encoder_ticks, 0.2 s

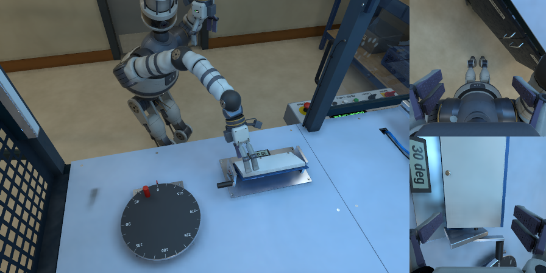R joints 141 -16 -45 56 42 -49 110, 657 -312 87, 48 -26 -84, 60 -60 53, 120. L joints 170 6 85 69 -33 -110 71, 282 -2 307, 0 0 -100, 0 -100 0, 120. Torso joints 392. Camera 834 -853 850, -36 56 -75, 84 54 0
3649,1868,1538,2680,2528,1494,3296,120,3978,2118,3012,2834,1671,792,2857,120,392

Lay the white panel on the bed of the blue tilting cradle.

3696,1849,1533,2687,2516,1445,3305,120,3979,2119,3012,2836,1671,793,2857,120,392
